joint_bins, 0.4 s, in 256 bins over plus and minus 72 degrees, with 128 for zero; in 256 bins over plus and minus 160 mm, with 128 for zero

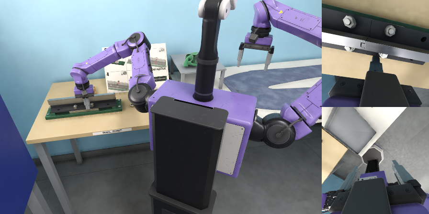R joints 158 38 69 106 101 126 -162, 335 -124 1169, 0 0 -100, 0 -100 0, 94. L joints 123 21 -82 108 85 -75 -63, 160 656 860, 0 0 -100, 59 -80 0, 0. Torso joints 653. Base. Camera -576 -134 1527, 75 35 -56, 42 -91 -1

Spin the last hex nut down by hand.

128 128 128 128 128 128 128 255 127 122 129 133 130 128 151 83 128 128 128 128
